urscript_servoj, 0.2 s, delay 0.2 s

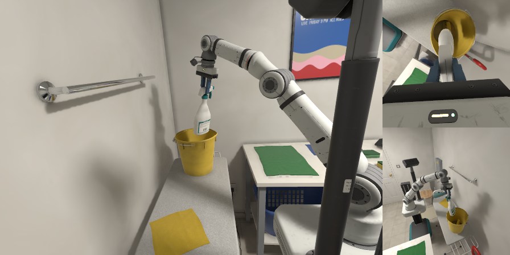R joints -47 36 30 0 100 -90, 504 469 1383, 16 18 -97, 66 71 24, 24. Torso joints 548. Camera -470 416 1492, 94 14 -30, 12 -99 -9
servoj([-0.8119, 0.6364, 0.5230, 0.0042, 1.7410, -1.5749])
rq_move(200)
set_torso([0.548])

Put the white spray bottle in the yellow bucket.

servoj([-0.8141, 0.6804, 0.6375, 0.0008, 1.6597, -1.5734])
rq_move(255)
